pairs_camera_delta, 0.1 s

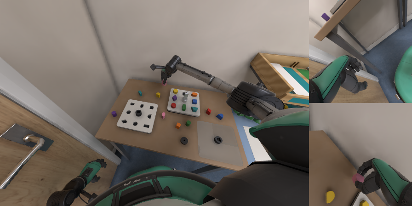R 68 -155 730, -1 62 78, -9 -78 62, 20, tips 15 30 124, 23 65 125, 6 65 125, -10 40 62, -21 39 56. L -303 392 585, -3 63 78, -21 76 -62, 40, tips 15 -19 125, 21 -74 125, 4 -74 125, -12 -75 122, -27 -77 109. Base. Camera 1352, 2 -63 -78

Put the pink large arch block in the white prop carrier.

R: position x=+38 y=+10 z=-15 rotation rx=+0.1 ry=-11.7 rz=-14.3 grip=-15 thumb thumb_x=+2 thumb_y=+25 thumb_z=-10 index index_x=-1 index_y=-14 index_z=-4 middle middle_x=+0 middle_y=-13 middle_z=-5 ring ring_x=+0 ring_y=+0 ring_z=-3 little little_x=+0 little_y=+0 little_z=-1 | L: position x=+0 y=+0 z=+0 thumb thumb_x=+1 thumb_y=+0 thumb_z=-1 index index_x=+0 index_y=+0 index_z=+0 middle middle_x=+0 middle_y=-1 middle_z=+0 ring ring_x=+0 ring_y=+0 ring_z=+0 little little_x=+0 little_y=+0 little_z=+0 | base forward=+0 left=+0 turn_left=+0.0
